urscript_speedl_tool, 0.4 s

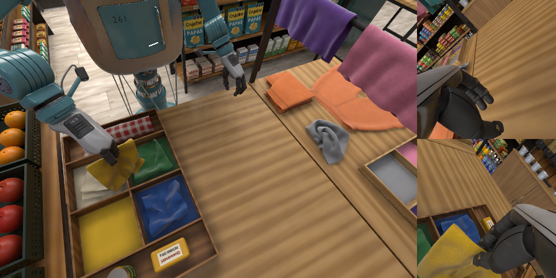R -218 417 209, 0 100 0, 78 0 -62, 0, tips 14 34 125, 21 48 125, 4 50 126. L 116 527 568, 6 100 -7, -70 9 70, 31, tips 15 -24 124, 21 -70 125, 4 -70 125. Base. Camera 1379, 3 85 53, 100 -4 0

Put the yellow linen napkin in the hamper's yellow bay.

speedl(in_tool([-0.075, -0.002, 0.002, 0.00, 0.01, 0.28]), a=5) # right
rq_move(255) # right
set_thumb([0.000, 0.000, 0.000]) # right
set_index([0.000, 0.000, 0.000]) # right
set_middle([0.000, 0.000, 0.000]) # right
speedl(in_tool([0.000, 0.000, 0.000, 0.00, 0.00, 0.00]), a=5) # left
rq_move(173) # left
set_thumb([0.000, 0.000, 0.000]) # left
set_index([0.000, 0.000, 0.000]) # left
set_middle([0.000, 0.000, 0.000]) # left
set_base([0.000, 0.000, 0.000])
